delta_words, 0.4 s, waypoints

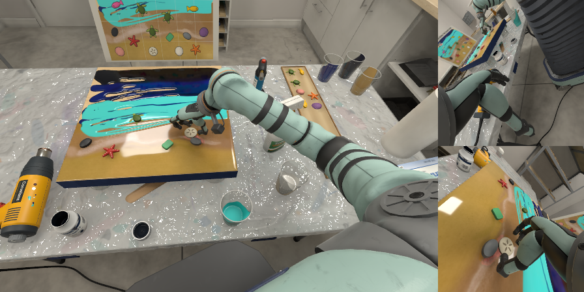R -61 491 381, 0 100 0, -96 0 26, 30, tips 13 10 91, 13 69 91, 6 36 62. L -563 512 -91, 6 100 -5, -66 0 -75, 81, tips 13 16 100, 18 -95 101, 3 -95 102. Base. Head -25 50. Camera 612, 4 83 56, 100 -5 0

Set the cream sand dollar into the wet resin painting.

R left 1 down 14 away 2t500500500i500500500m500500500 L right 0t500500500i500500500 B500500500 E501500
